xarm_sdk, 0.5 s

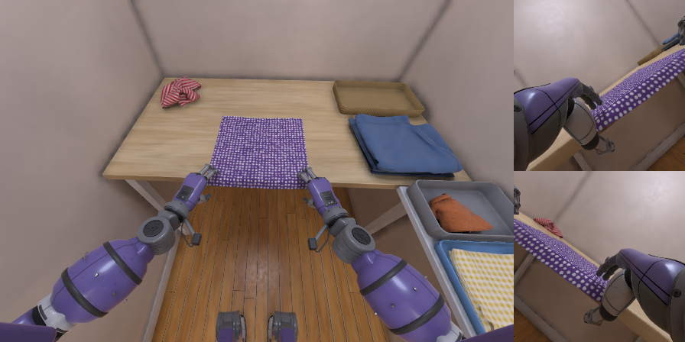R 458 -154 799, 64 16 -75, 73 18 66, 70, tips 15 4 124, 24 89 126, 6 89 125, -10 40 66. L 470 151 801, 62 -21 -76, -71 25 -65, 69, tips 15 -5 124, 24 -89 126, 6 -89 125, -10 -40 66. Base. Head 0 54. Camera 154 0 1316, 58 0 -81, 0 -100 0
right.set_servo_cartesian([458.4, -154.3, 799.1, 139.0, 0.1, 104.1])
right.set_gripper_position(618)
right.move_thumb(15.0, 4.4, 124.4)
right.move_index(24.2, 88.9, 125.6)
right.move_middle(6.3, 89.4, 125.1)
right.move_ring(-9.9, 40.2, 66.1)
left.set_servo_cartesian([469.5, 151.1, 800.9, -139.1, 0.0, -108.9])
left.set_gripper_position(614)
left.move_thumb(14.7, -4.7, 124.3)
left.move_index(24.0, -88.9, 125.7)
left.move_middle(6.5, -89.0, 125.4)
left.move_ring(-9.9, -40.0, 65.9)
base.move(0.0, 0.0, 0.0)
head.move(0.1, 54.5)

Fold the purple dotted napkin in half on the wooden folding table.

right.set_servo_cartesian([483.4, -150.1, 793.9, 139.0, 0.2, 104.1])
right.move_thumb(15.2, 4.1, 124.3)
right.move_index(24.1, 89.1, 125.6)
right.move_middle(6.3, 89.6, 125.1)
right.move_ring(-10.0, 39.8, 65.4)
left.set_servo_cartesian([494.5, 147.3, 795.5, -139.1, 0.0, -108.9])
left.set_gripper_position(617)
left.move_thumb(14.9, -4.6, 124.3)
left.move_index(23.9, -89.1, 125.7)
left.move_middle(6.4, -89.2, 125.4)
left.move_ring(-9.9, -40.4, 65.9)
